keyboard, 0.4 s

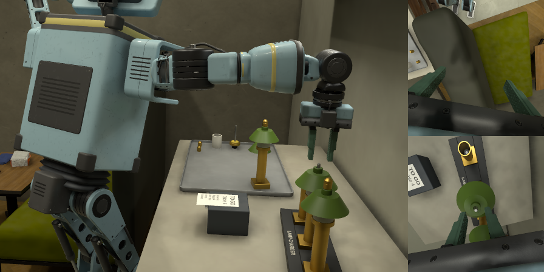R 286 304 920, -1 100 0, 99 1 -11, 33. L -375 170 1794, 0 100 0, -84 0 54, 110. Base. Camera 1382, 1 28 96, 100 -4 0

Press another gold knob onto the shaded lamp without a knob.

R> d1 r1 w3
